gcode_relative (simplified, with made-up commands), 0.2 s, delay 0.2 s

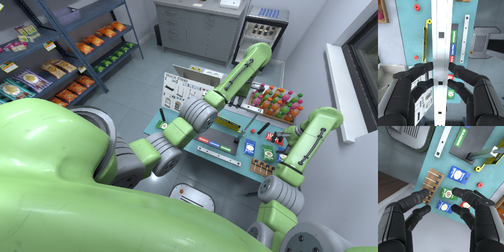R 509 -303 302, 0 1 -100, 90 44 0, 42, tips 19 -29 146, 18 29 147, -18 28 146, -18 -29 146. L 608 -17 400, 0 0 -100, -100 1 0, 21, tips 19 18 146, 18 -19 146, -18 -19 146, -18 18 145. Base. Camera 97 25 915, 47 21 -86, 40 -92 0

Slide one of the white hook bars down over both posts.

T1 G91 G1 X0.0 Y0.0 Z0.0 A0.0 B0.0 C0.0 S41.5
T2 G91 G1 X-0.7 Y0.1 Z-3.5 A0.0 B0.0 C0.0 S5.6
